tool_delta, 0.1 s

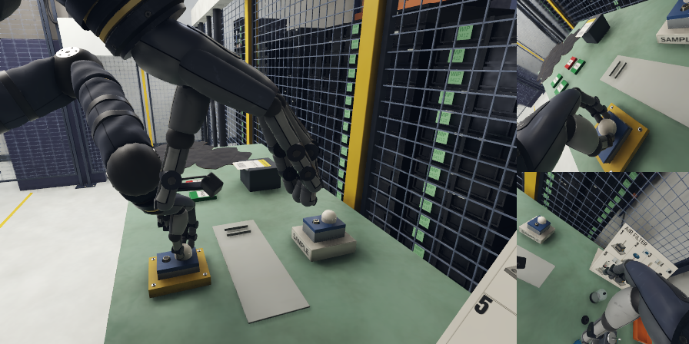R -22 105 244, 0 100 0, 97 0 25, 96, tips 15 -12 123, 21 106 124, 4 106 125, -13 107 122, -28 104 102. L -144 330 492, 0 100 1, -10 1 -100, 23, tips 15 -26 124, 23 -63 125, 6 -65 125, -10 -42 56, -22 -41 51. Camera 390, 0 34 94, 100 0 0

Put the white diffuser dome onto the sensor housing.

R501500500 L499501501500500557485t501486496i499508497m500507497r500500500l501501501
